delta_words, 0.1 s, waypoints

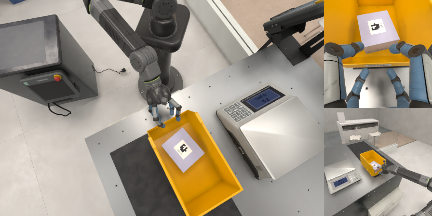R 24 633 125, 34 63 -70, -83 56 9, 74, tips 0 -48 146, 41 0 146, 0 42 146, -41 0 146. Camera 732, 0 97 26, 100 0 0

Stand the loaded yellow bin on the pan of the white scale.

R left 4 down 8 away 5 tipnear 2 ccw 2 tipright 1 open 2t500502501i505500501m500504501r495500501
